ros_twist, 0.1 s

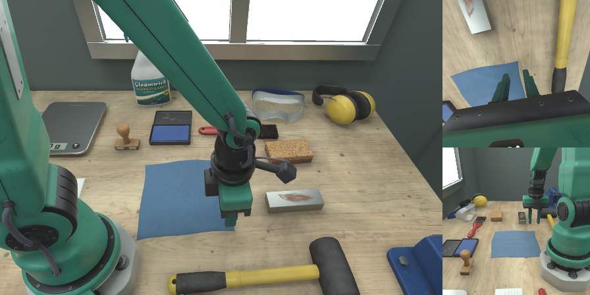R 236 -119 63, 0 0 -100, -65 -76 0, 28. Camera 13 -289 514, 53 47 -70, 68 -74 3

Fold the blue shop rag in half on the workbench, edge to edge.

twist: {linear: {x: -0.001, y: 0.001, z: -0.046}, angular: {x: 0.00, y: 0.00, z: 0.00}}
gripper: {position: 0.028}
